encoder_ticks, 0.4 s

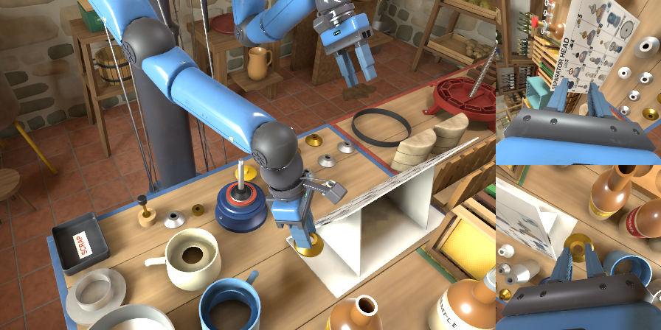R joints -16 44 41 9 -66 154, 708 -8 205, 27 22 -94, 63 -77 0, 27. L joints 5 3 132 0 -94 97, 530 260 384, 64 7 -77, -75 -19 -64, 39. Torso joints 815. Base. Camera 987 -317 776, -61 38 -69, 52 85 1
1870,2544,2514,2145,1295,3803,27,2110,2081,3546,2043,973,3147,39,815,0,0,2048

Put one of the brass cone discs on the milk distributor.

1861,2360,2871,2179,1099,3703,0,2110,2082,3546,2043,972,3147,39,815,0,0,2048
